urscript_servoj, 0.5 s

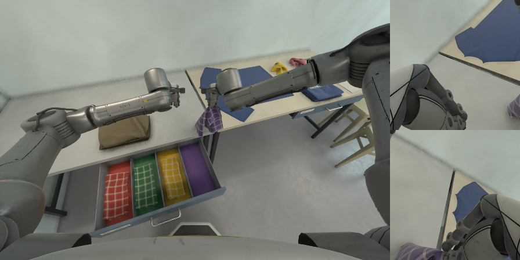R joints 90 47 -109 109 39 -51 104, 688 -83 1056, 1 5 -100, 100 8 2, 0, tips 17 40 135, 26 53 135, 6 58 136, -11 51 132. L joints 56 41 -62 108 34 -76 72, 688 94 1056, 1 -7 -100, -100 8 -2, 0, tips 18 -46 134, 25 -54 135, 7 -53 135, -11 -55 132. Torso joints 860. Base. Head 0 52. Camera 130 1 1553, 62 0 -79, 0 -100 0
servoj([1.5650, 0.8276, -1.8948, 1.8937, 0.6858, -0.8913, 1.8092]) # right
rq_move(255) # right
set_thumb([0.017, 0.040, 0.135]) # right
set_index([0.026, 0.053, 0.135]) # right
set_middle([0.006, 0.058, 0.136]) # right
set_ring([-0.011, 0.051, 0.132]) # right
servoj([0.9722, 0.7226, -1.0759, 1.8789, 0.5919, -1.3221, 1.2515]) # left
rq_move(255) # left
set_thumb([0.018, -0.046, 0.134]) # left
set_index([0.025, -0.054, 0.135]) # left
set_middle([0.007, -0.053, 0.135]) # left
set_ring([-0.011, -0.055, 0.132]) # left
set_torso([0.860])
set_base([0.000, 0.000, 0.0000])
set_head([-0.0016, 0.9003])

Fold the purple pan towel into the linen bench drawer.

servoj([1.5620, 0.8301, -1.8955, 1.8886, 0.6863, -0.8834, 1.8053]) # right
set_thumb([0.019, 0.060, 0.127]) # right
set_index([0.022, 0.041, 0.130]) # right
set_middle([0.006, 0.050, 0.133]) # right
set_ring([-0.011, 0.052, 0.131]) # right
servoj([0.9760, 0.7157, -1.0786, 1.8699, 0.5920, -1.3225, 1.2507]) # left
set_thumb([0.019, -0.054, 0.131]) # left
set_index([0.024, -0.049, 0.133]) # left
set_middle([0.007, -0.053, 0.134]) # left
set_ring([-0.011, -0.056, 0.131]) # left
set_base([-0.024, 0.062, -0.1341])
